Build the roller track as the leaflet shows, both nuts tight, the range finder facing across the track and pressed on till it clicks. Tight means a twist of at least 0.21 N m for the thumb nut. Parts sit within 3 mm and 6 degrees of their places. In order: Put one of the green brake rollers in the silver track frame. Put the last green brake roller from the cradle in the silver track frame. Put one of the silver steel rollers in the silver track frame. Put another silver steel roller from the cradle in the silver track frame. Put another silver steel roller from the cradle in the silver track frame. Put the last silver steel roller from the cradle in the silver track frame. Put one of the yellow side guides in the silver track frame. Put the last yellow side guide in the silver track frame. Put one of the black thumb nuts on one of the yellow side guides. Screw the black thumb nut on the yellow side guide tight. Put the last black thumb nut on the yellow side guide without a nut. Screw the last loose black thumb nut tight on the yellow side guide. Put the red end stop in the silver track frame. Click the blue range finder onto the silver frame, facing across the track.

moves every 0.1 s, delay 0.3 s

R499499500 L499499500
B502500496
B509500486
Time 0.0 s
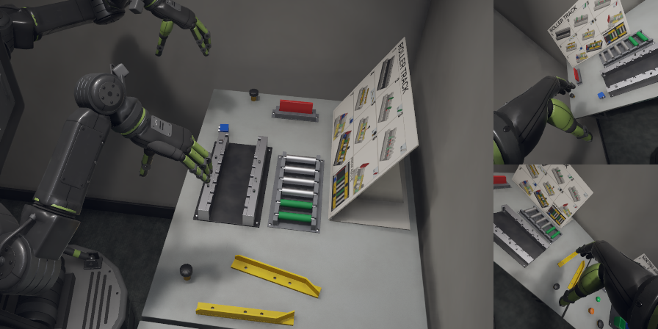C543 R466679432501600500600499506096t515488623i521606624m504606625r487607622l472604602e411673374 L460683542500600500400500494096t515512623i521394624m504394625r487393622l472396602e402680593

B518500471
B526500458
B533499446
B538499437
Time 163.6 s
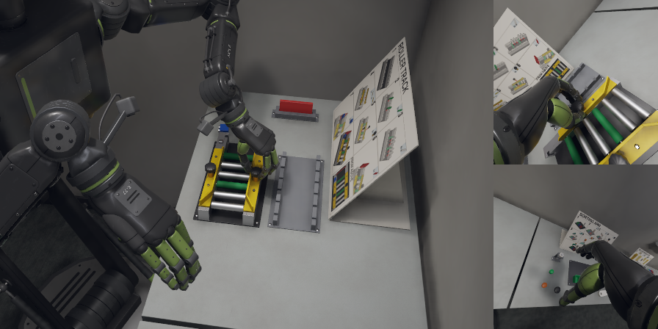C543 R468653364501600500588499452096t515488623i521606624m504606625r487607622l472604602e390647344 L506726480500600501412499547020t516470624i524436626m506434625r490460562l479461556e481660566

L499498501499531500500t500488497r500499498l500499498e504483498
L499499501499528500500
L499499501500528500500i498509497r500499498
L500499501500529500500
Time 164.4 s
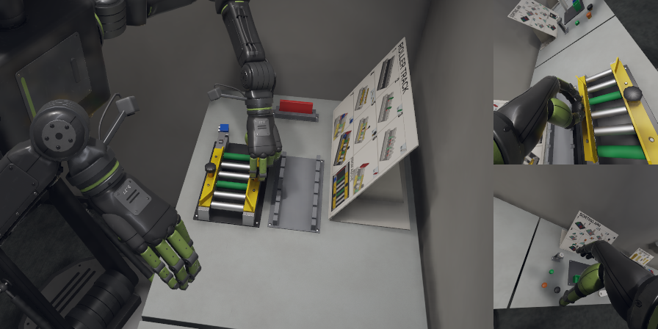C543 R467653364501600500588499452096t515488623i521606624m504606625r487607622l472604602e390647344 L506726480500600501492499600020t516470624i524436626m506434625r490459557l478460552e481648569

L500498500500551500500t499488497i498508498m500507498e522509464
L500498500499554501500i499509497
L500498500499555501500e521504455
L500499499500555500500
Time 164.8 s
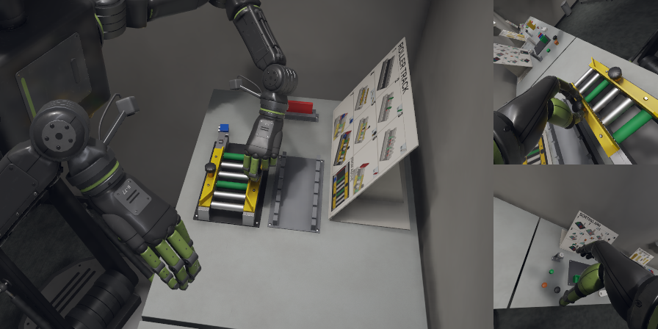C543 R467653364501600500588499452096t515488623i521606624m504606625r487607622l472604602e390647344 L506726480500600501545499590020t516470624i524436626m506434625r490458556l478458551e487650561

L500498499500555499500t500487496i498507498
L500498499500556500500e512499455
L499499499501553500500
L499498499501545499500
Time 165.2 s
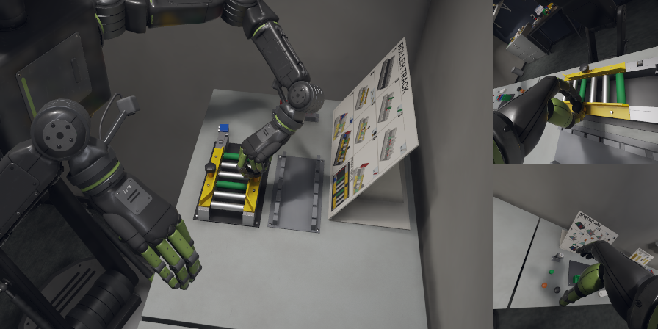C543 R468653364501600500588499452096t515488623i521606624m504606625r487607622l472604602e390647344 L506726480500600500596500529020t516470624i524437625m506434625r490457556l478458551e495652543

L499498499500534500500
L499499499500518500500
Le501497493
hold
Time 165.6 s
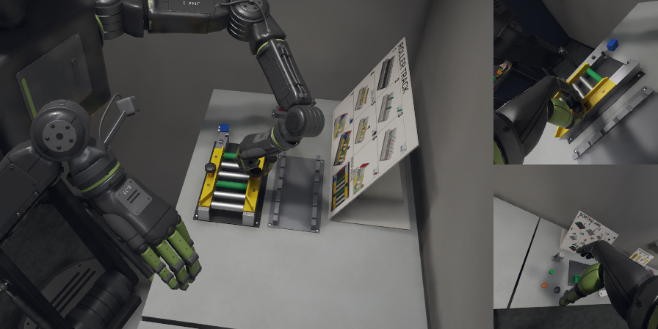C543 R468653364501600500588499452096t515488623i521606624m504606625r487607622l472604602e390647344 L507726480500600500590500456020t516470624i524436625m506435625r490457556l478458551e499652528

Lt498487496i499508498
Lt499492498i499505499m500504499
L498498500500499499500t500499500i500501500m500501500
L498498500500493499500t500502500i500498500m500498500
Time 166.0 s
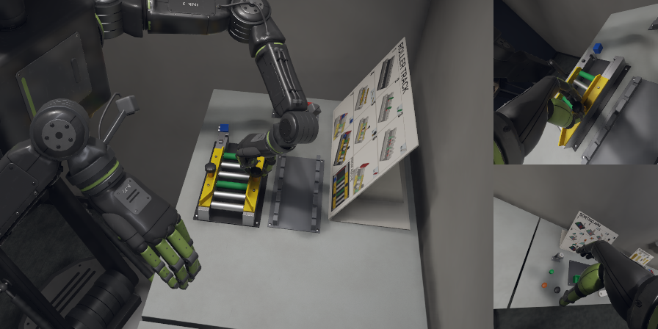C543 R468653365501600500588499452096t515488623i521606624m504606625r487607622l472604602e390647344 L507726480499600500582501442020t517470624i524436625m506435625r490457556l478458551e500651526

L499499500500481500500t500503500i500496500m500496500
L499499500501467500500t500506500i499492500m500493500r500501502l500501501
L499499501501455499500t499506500i499493500m500495500e495503526
L499499502500448499500i500496500r500501505l501502505
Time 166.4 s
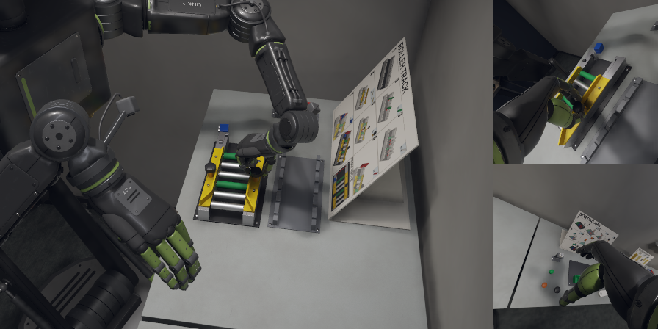C543 R468653364501600500588499452096t515488623i521606624m504606625r487607622l472604602e390647344 L507726480500600500584500446023t517472625i524435626m506434626r490457556l478458551e500651526

L499499502500445500500t499502500l501501504e489499541
L499500503500445500500r500501507
L499499502500445499500m501500500l501501503
L498499501500445499500r500501503e480494543
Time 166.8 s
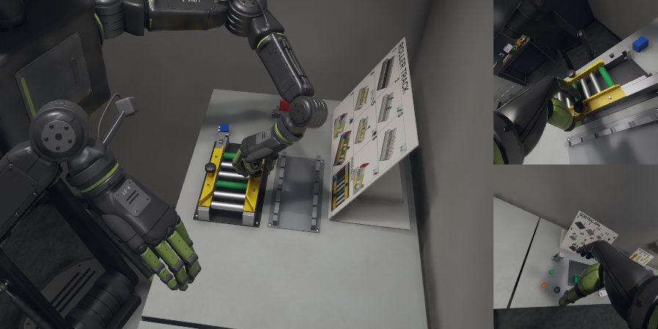C543 R467653364501600500588499452096t515488623i521606624m504606625r487607622l472604602e390647344 L506726479500600501600500505036t516478624i523427626m506428626r490458558l478460553e497653537

L498499501500445499500r500500502l500501503
L498498500500449499500
L498498500499459500500e485489523
L498499500499468500500l500499501
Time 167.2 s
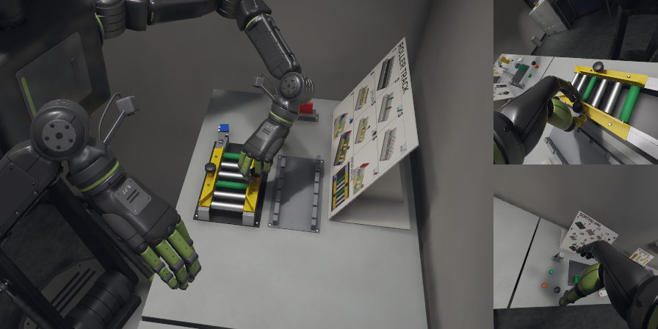C543 R467653365501600500588499452096t515488623i521606624m504606625r487607622l472604602e390647344 L506727480500600501564499577036t516479624i524428626m506428626r490460565l479461557e490651556

L498499500500471499500
L497499499500471499500
L498498499500472500500e493504508
L498499500500473500500
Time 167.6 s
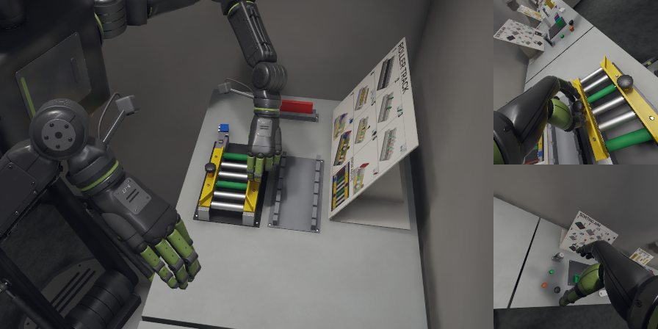C543 R467653365501600500588499452096t515488623i521606624m504606625r487607622l472604602e390647344 L506726480499600501505499600036t516479624i524428626m507428626r490459566l479461559e483647567

L499500501500472500500e494515504
L499499499500469500500e496519501
L499499500501463499500e499523496
L500498499501459499500e503527490
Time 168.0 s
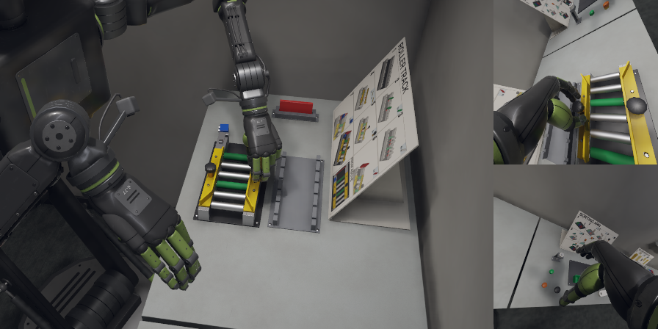C543 R467653364501600500588499452096t515488623i521606624m504606625r487607622l472604602e390647344 L506727480499600501464499593036t516479624i524428626m507428626r490459566l478461560e480648570

L500498499500460499500
L500499499500464499500
L500499499500477499500
L499499500
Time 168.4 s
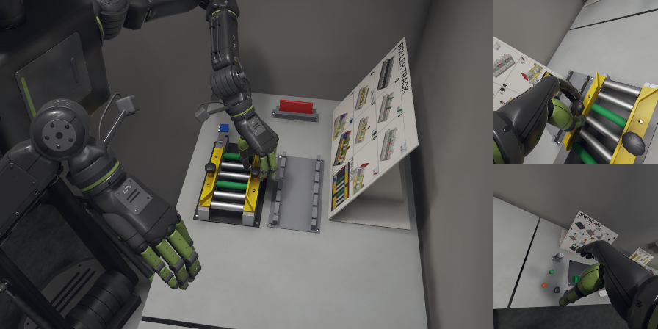C543 R468653365501600500588499452096t515488623i521606624m504606625r487607622l472604602e390647344 L505726480499600501422499562036t516479624i524428626m507428626r490459566l478461560e479657569

L499499501501499500500
hold
Lt499495500i500506500m500505500
Li500507500m500506500
